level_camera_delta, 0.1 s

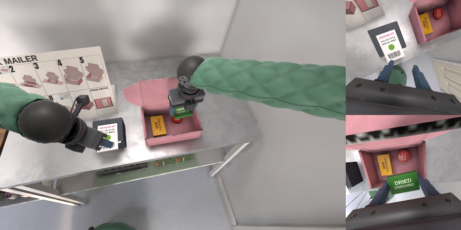R 67 519 361, -3 99 10, 95 0 30, 73. L -197 508 221, 20 96 22, 92 -10 -38, 50. Base. Camera 689, 5 84 55, 100 -6 0

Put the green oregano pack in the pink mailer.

R502552506501508500494 L500500500500500500500 B500500499
